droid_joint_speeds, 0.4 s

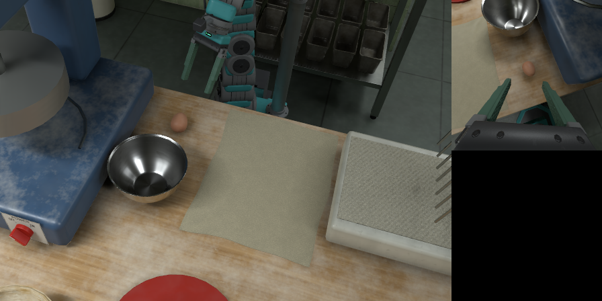R joints -23 -1 3 11 -28 37 -151, 442 -19 1003, 47 -16 -87, -39 -92 -4, 68. Torso joints 200. Camera 1330 274 1878, -62 -14 -77, -28 96 5

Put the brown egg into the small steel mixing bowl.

[0.00, 0.07, 0.15, -0.05, -0.09, 0.00, -0.40, 0.15, 0.000]
